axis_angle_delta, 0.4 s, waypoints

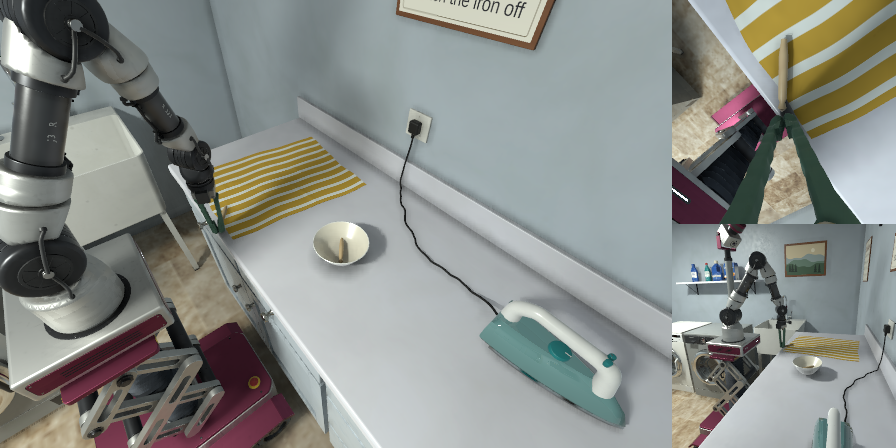R 372 102 24, 0 1 -100, 92 -40 -1, 0. Camera 237 -630 707, 44 54 -71, 78 -63 0

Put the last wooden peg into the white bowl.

position: -0.1 -0.1 1.0; rotation: -0.96 0.14 -0.23 0.1; gripper: 0.0
